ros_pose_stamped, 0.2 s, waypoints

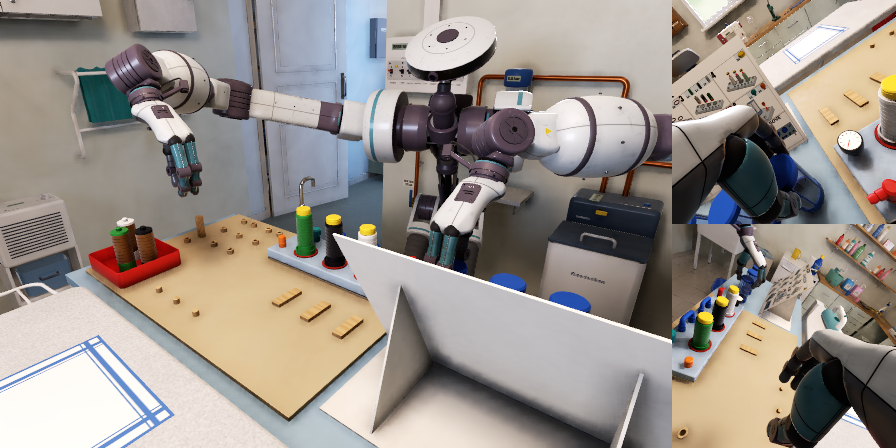R 791 -435 231, 0 0 -100, 47 88 0, 55, tips 21 21 153, 30 96 155, 6 95 155. L 764 124 113, 0 0 -100, -95 30 0, 48, tips 22 -23 153, 30 -92 155, 5 -91 154. Base. Camera 1444 192 479, -85 -36 -38, -38 92 -2
right_pose: {position: {x: 0.7908, y: -0.4350, z: 0.2313}, orientation: {x: 0.244, y: 0.970, z: 0.002, w: 0.000}}
right_gripper: {position: 0.0546}
right_thumb: {thumb_x: 0.0212, thumb_y: 0.0206, thumb_z: 0.1531}
right_index: {index_x: 0.0303, index_y: 0.0958, index_z: 0.1547}
right_middle: {middle_x: 0.0060, middle_y: 0.0954, middle_z: 0.1546}
left_pose: {position: {x: 0.7642, y: 0.1242, z: 0.1128}, orientation: {x: 0.592, y: -0.806, z: -0.001, w: 0.001}}
left_gripper: {position: 0.0479}
left_thumb: {thumb_x: 0.0216, thumb_y: -0.0232, thumb_z: 0.1532}
left_index: {index_x: 0.0302, index_y: -0.0919, index_z: 0.1545}
left_middle: {middle_x: 0.0054, middle_y: -0.0912, middle_z: 0.1545}
base: {forward: 0.0000, left: 0.0000, turn_left: 0.000}

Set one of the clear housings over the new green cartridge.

right_gripper: {position: 0.0547}
right_thumb: {thumb_x: 0.0213, thumb_y: 0.0197, thumb_z: 0.1531}
right_middle: {middle_x: 0.0060, middle_y: 0.0949, middle_z: 0.1546}
left_pose: {position: {x: 0.7642, y: 0.1243, z: 0.1128}, orientation: {x: 0.592, y: -0.806, z: -0.001, w: 0.002}}
left_gripper: {position: 0.0319}
left_thumb: {thumb_x: 0.0227, thumb_y: -0.0476, thumb_z: 0.1481}
left_index: {index_x: 0.0293, index_y: -0.0759, index_z: 0.1515}
left_middle: {middle_x: 0.0063, middle_y: -0.0812, middle_z: 0.1524}
